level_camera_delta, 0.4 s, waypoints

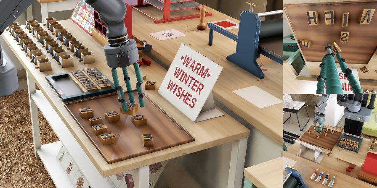R -19 684 1325, 21 98 -8, -90 22 37, 47. Base. Camera 766, 1 44 90, 100 -1 0

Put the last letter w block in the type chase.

R431499574500408501495 B500500500
